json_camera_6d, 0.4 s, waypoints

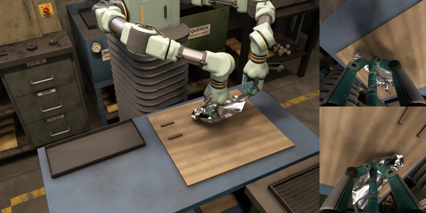R 212 30 1224, 2 73 69, -33 -64 69, 0, tips 0 -7 148, 5 5 150, -5 4 147. L 380 -62 1293, 4 77 64, 39 58 -72, 0, tips 0 8 148, 4 -5 148, -5 -4 149. Camera 921, -4 -77 -64
{"right": {"position": [0.212, 0.030, 1.224], "rotation": [-0.942, 0.241, -0.232, -0.334, -0.643, 0.689], "gripper": 0.000, "thumb": [0.000, -0.007, 0.148], "index": [0.005, 0.005, 0.150], "middle": [-0.005, 0.004, 0.147]}, "left": {"position": [0.380, -0.062, 1.293], "rotation": [0.922, -0.272, 0.276, 0.386, 0.578, -0.719], "gripper": 0.000, "thumb": [0.000, 0.008, 0.148], "index": [0.004, -0.005, 0.148], "middle": [-0.005, -0.004, 0.149]}}

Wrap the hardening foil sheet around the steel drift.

{"right": {"position": [0.212, 0.030, 1.224], "rotation": [-0.943, 0.241, -0.232, -0.334, -0.644, 0.688], "gripper": 0.045, "thumb": [0.000, 0.024, 0.127], "index": [-0.031, -0.018, 0.114], "middle": [0.027, -0.016, 0.117]}, "left": {"position": [0.380, -0.062, 1.293], "rotation": [0.922, -0.272, 0.276, 0.386, 0.578, -0.719], "gripper": 0.043, "thumb": [0.000, -0.022, 0.128], "index": [-0.029, 0.017, 0.116], "middle": [0.029, 0.017, 0.116]}}
